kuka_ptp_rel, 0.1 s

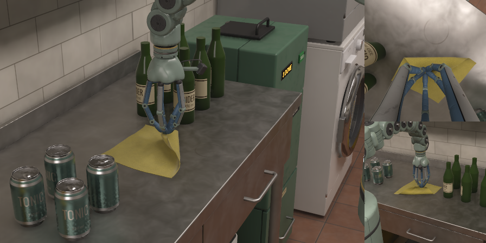R joints 3 26 -4 8 2 23 -60, 642 22 50, 0 0 -100, 44 90 0, 2, tips 0 -5 193, 6 -2 193, 4 5 193, -6 8 191, -6 -2 193. Torso joints 294. Camera -25 1277 711, 40 -82 -41, -90 -44 0

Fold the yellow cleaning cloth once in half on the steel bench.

PTP_REL {A1 -0.83, A2 0.20, A3 0.24, A4 -0.18, A5 -0.11, A6 -0.69, A7 3.25}
GRIP(53.3)
